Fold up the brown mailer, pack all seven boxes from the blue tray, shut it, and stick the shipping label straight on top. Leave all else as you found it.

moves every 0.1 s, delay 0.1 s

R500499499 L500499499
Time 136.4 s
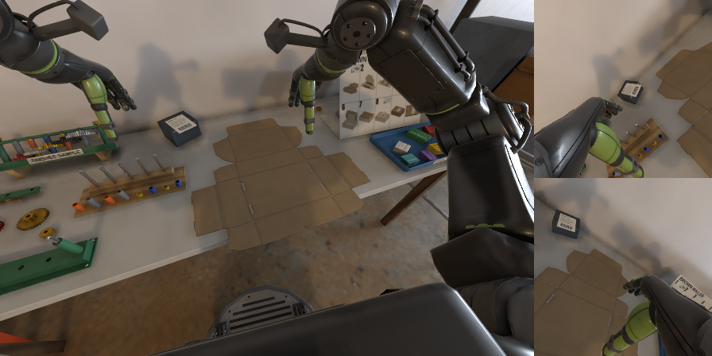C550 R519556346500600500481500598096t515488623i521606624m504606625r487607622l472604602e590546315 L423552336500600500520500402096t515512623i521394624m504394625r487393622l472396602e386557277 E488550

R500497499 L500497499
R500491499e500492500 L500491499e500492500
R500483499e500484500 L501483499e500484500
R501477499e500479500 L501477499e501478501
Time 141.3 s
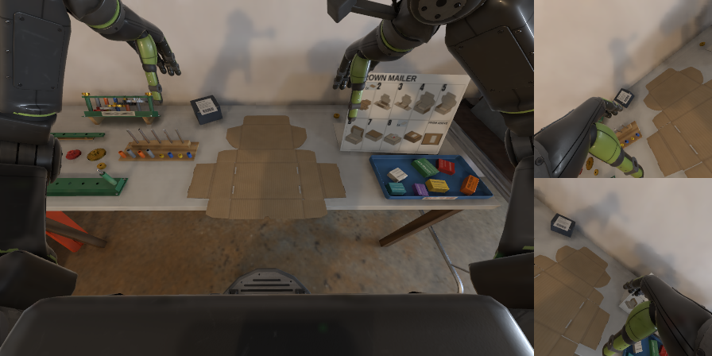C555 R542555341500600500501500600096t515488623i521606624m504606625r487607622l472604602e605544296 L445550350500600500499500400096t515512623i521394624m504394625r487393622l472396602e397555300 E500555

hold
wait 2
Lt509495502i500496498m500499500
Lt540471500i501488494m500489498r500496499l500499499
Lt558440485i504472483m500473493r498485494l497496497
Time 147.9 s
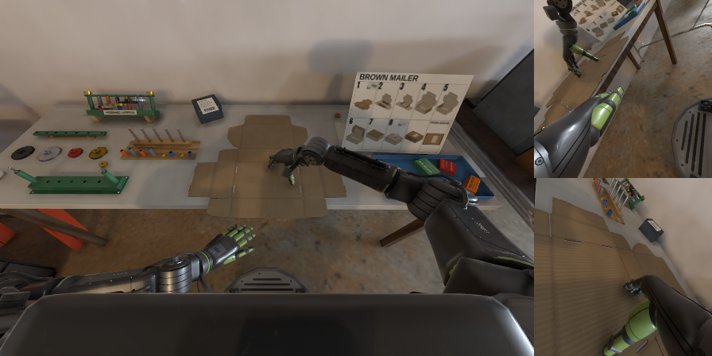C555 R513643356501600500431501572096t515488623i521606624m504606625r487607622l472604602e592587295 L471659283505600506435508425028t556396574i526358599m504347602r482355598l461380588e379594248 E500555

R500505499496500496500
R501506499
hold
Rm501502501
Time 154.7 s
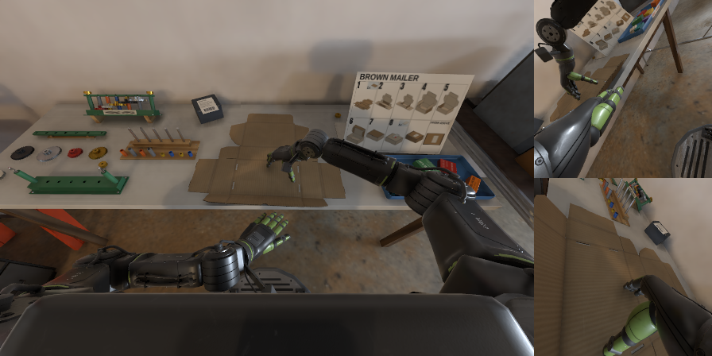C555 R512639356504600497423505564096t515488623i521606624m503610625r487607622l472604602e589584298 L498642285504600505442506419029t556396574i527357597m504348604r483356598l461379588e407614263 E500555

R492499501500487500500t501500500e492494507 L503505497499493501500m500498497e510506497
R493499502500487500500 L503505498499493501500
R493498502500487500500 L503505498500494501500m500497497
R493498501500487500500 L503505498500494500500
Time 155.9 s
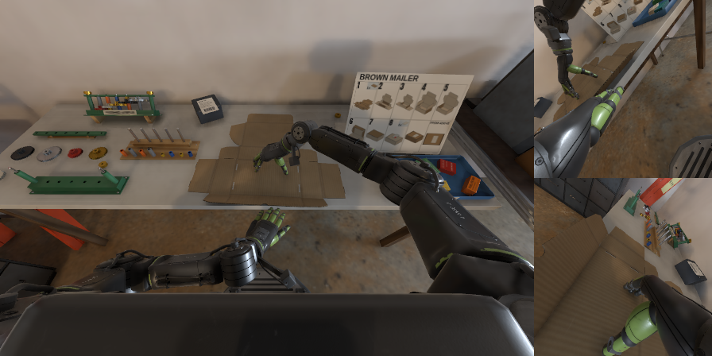C555 R504642358504600499402504519096t515488623i521606624m504606625r487607622l472604602e577584303 L500646291502600503458504409029t556396574i527357597m504347602r483355597l461380589e414618263 E500555

R501508499500500499500 Ll499497496
R501509499
R501509499
hold
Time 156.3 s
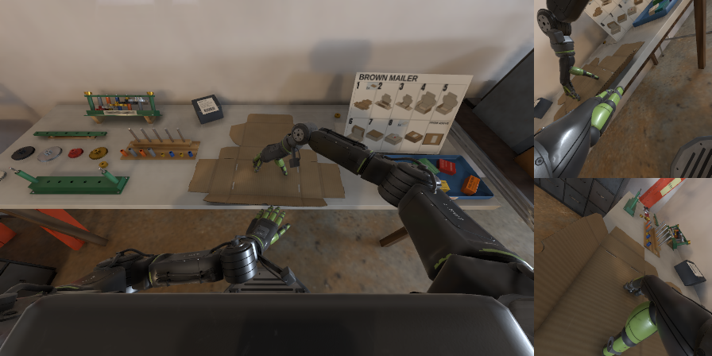C555 R503643359502600500402502519096t515488623i521606624m505605624r487607622l472604602e577584304 L500646292502600504458504409029t556396574i527357597m504347602r483355597l461380589e414618264 E500555

Rm498502501
hold
Rm498503501
hold
Rm498503502 L499500501
Rm498504502
L499500501
Rm497504501
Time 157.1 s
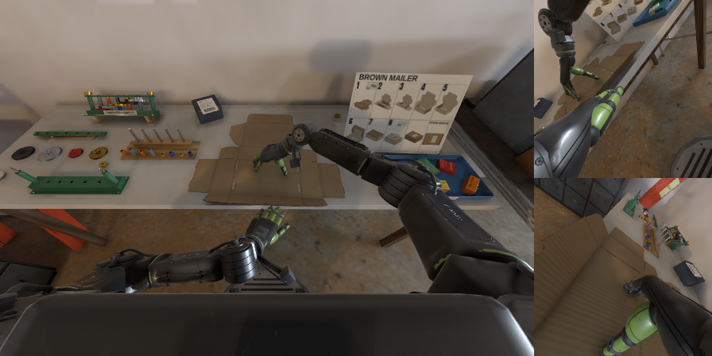C555 R503643359501600501402501519096t515488623i521606624m505605626r487607622l472604602e577585304 L500646292502600504458504409029t556396574i527357597m504347602r483355597l460380588e414618264 E500555

Rm497505500
hold
L499499502
L498496506
Rm497506500 L497492509
R501509499 L498488510
L499485511
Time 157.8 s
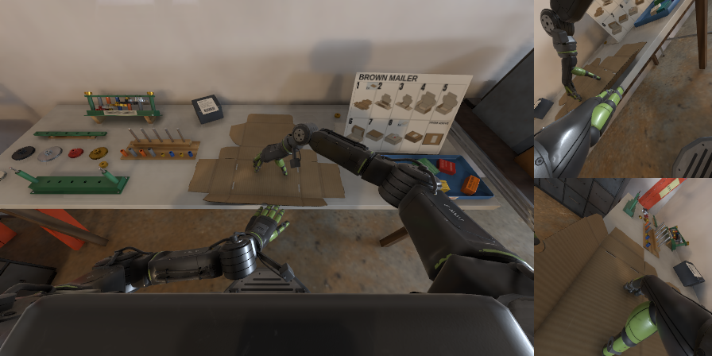C555 R503643359501600501402501519096t515488623i521606624m503608625r487607622l472604602e577585303 L499644294502600504458504409029t556396574i527357597m504347602r483355598l460380588e414617266 E500555

Rm498502500 L501485512e505496515
Rm498501500 L501486513
Rm499501500 L501489515r499498498
Rm500498501 L500492517r499498497
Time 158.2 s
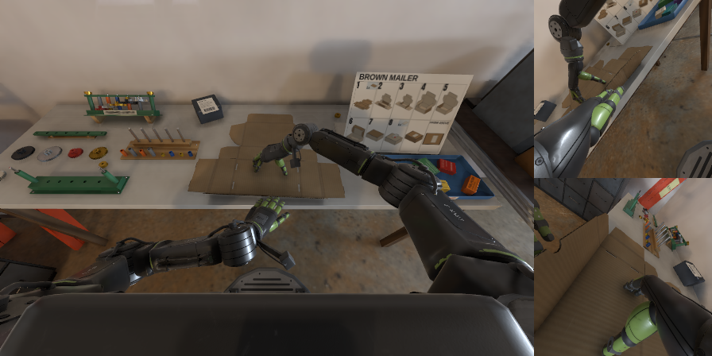C555 R503643359501600501402501519096t515488623i521606624m502611624r487607622l472604602e577585303 L500638299502600503458504409029t556396574i527357597m504347603r483357600l460380588e416615271 E500555

Rm501497501 L500495518r499498497
Rm501496502 L500497518m500498498
Rm502494502 L500499517r498497496
Rm503493502 L500501516m499498497
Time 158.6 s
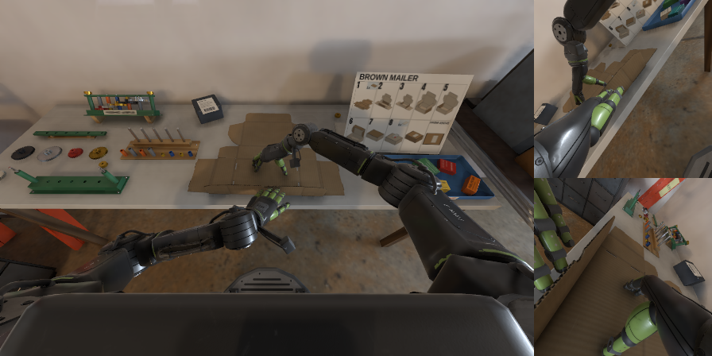C555 R503643359501600501402501520096t515488623i521606624m501612624r487607622l472604602e577585303 L500636306502600503458504410029t556396574i527357597m505348604r483357599l460380588e416613275 E500555

Rm503492502 L500503515
Rm504491503 L500504513m498498497r498497497
Rm504491503 L500505511
Rm504490503 L500506510
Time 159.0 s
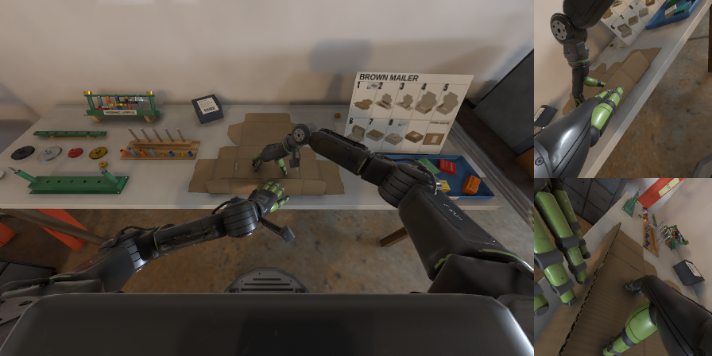C555 R503643359501600501402501520096t515488623i521606624m502611624r487607622l472604602e577585303 L500637312502600504458504410029t556396574i527357597m505347602r482355597l460379588e416612276 E500555

Rm504489503 L499506508m498499499
Rm504488503 L499505507r501501501
Rm504487503 L500504505m498499499r501502502
Rm505487503 L500503503
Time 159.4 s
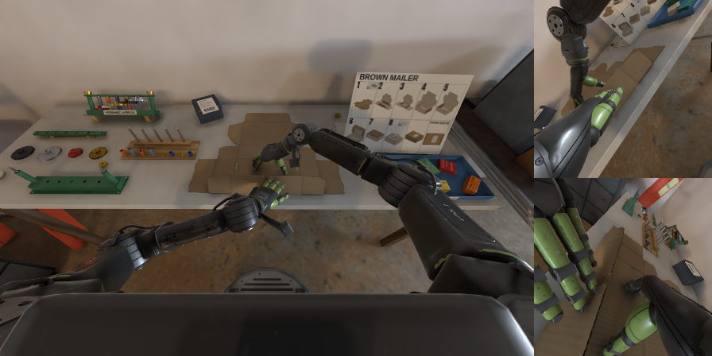C555 R503643359501600501402501520096t515488623i521606624m502610625r487607622l472604602e577585303 L500639315502600504458505410029t556396574i527357597m505346601r482354596l460379588e416612276 E500555

Rm505486503
R503508495
Rm504486502 Lm498499499
Rm503486502
Rm503486502 L499501501
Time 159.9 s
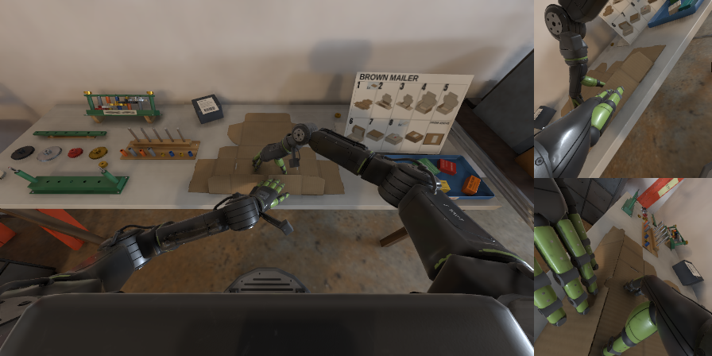C555 R503643359501600501402501520096t515488623i521606624m505608625r487607622l472604602e577585303 L501639316502600504458505410029t556396574i527357597m505346602r482355597l460379588e416612276 E500555

Rm503486502 L499502503
Rm502486502 L499503504
L499504506m498499499
L499505507
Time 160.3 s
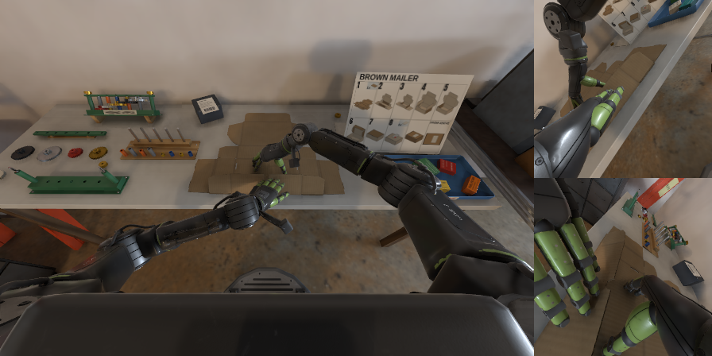C555 R503643359501600501402501520096t515488623i521606624m505606625r487607622l472604602e577585303 L501640317502600504457505410029t556396574i527357597m505347602r482355597l460379588e416612276 E500555

L499506506
L500505505
Rm501489502 L499505504499499501500m497499499
Rm501490502 L499505504
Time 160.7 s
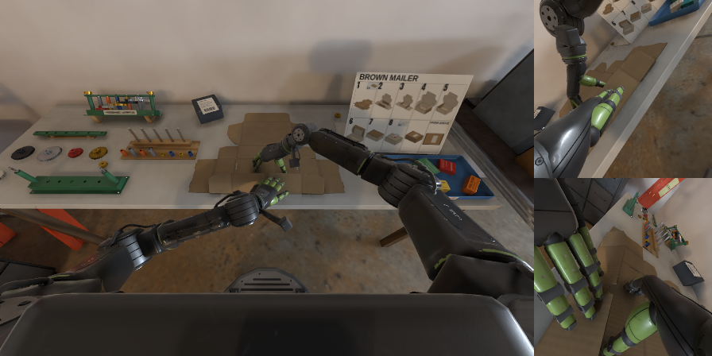C555 R503643359501600501402501520096t516488623i521606624m505603625r487607622l472604602e577585303 L501642319502600505457505410030t556396574i527357597m505345601r482355597l460379588e416612277 E500555

Rm501492502 Lm496499498
Rm501493502 Lm496500500
Rm501494502 Lm496500499
Rm500495502 Lm495501500
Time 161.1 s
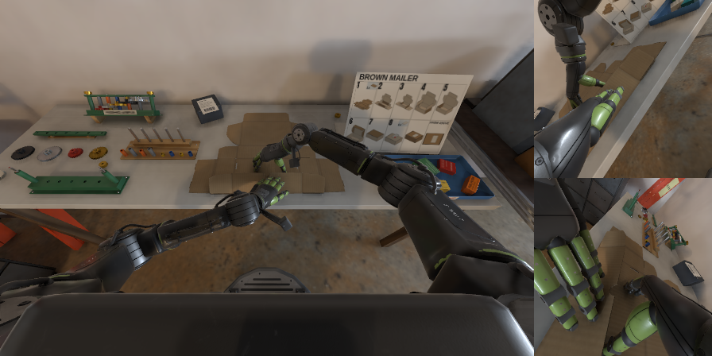C555 R503643359501600501402501520096t516488623i521606624m505603625r487607622l472604602e577585304 L501642319502600505457506410031t556396574i527357597m505344600r482355597l460379588e416612277 E500555

Lm495502501
Rm500496502 Lr500500501
Rm500497502 Lm495502501r500499500
Lm495501499
